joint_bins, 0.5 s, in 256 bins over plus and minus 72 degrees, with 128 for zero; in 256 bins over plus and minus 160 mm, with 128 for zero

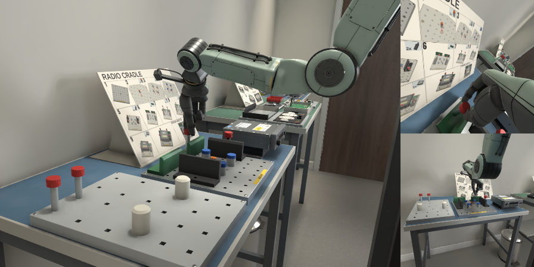R joints 55 17 83 -34 -83 64, 321 -523 918, -1 -1 -100, -50 -87 1, 2, tips 6 41 147, 27 71 150, 8 55 97, -13 49 86. Torso joints 789. Base. Camera 737 384 1157, -44 -87 -24, -90 44 5

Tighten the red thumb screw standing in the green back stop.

128 128 127 128 128 128 12 126 115 130 124 142 132 128 129 129 128 128 128 128 128 128 128
